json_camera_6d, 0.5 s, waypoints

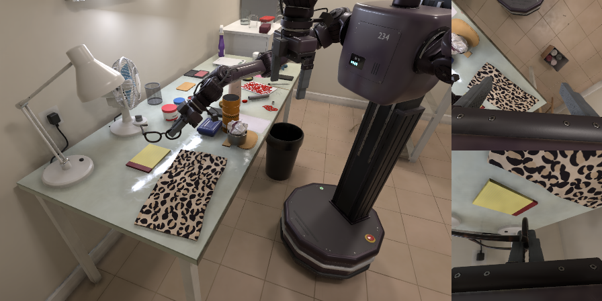R -196 -65 915, -70 70 14, 40 54 -74, 5. L 156 -168 644, 0 80 60, 37 56 -74, 110. Camera 631, 1 -80 -60
{"right": {"position": [-0.196, -0.065, 0.915], "rotation": [0.593, 0.461, 0.661, 0.402, 0.542, -0.738], "gripper": 0.005}, "left": {"position": [0.156, -0.168, 0.644], "rotation": [0.929, -0.220, 0.299, 0.371, 0.561, -0.740], "gripper": 0.110}}

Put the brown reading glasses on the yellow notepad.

{"right": {"position": [-0.265, -0.020, 0.946], "rotation": [0.589, 0.475, 0.654, 0.369, 0.561, -0.741], "gripper": 0.000}, "left": {"position": [0.156, -0.168, 0.644], "rotation": [0.929, -0.220, 0.299, 0.371, 0.562, -0.740], "gripper": 0.110}}
